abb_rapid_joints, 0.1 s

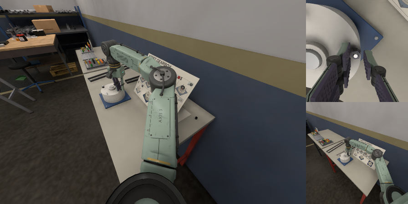R joints 22 109 -92 63 108 -96 68, 843 123 95, 1 0 -100, -43 -90 0, 21. Torso joints 614. Base. Head -8 42. Camera 239 -12 491, 73 -10 -67, -14 -99 0
MoveAbsJ [21.6,108.9,-92.0,63.3,107.6,-96.3,67.8], vmax, fine, tool0;
g_MoveTo 20.5;
Set_torso [614.4];
Set_base [0.0,0.0,0.0];
Set_head [-8.0,42.1];

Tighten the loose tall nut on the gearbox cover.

MoveAbsJ [21.8,107.6,-89.7,63.4,105.3,-98.0,41.6], vmax, fine, tool0;
Set_base [0.1,0.0,0.0];
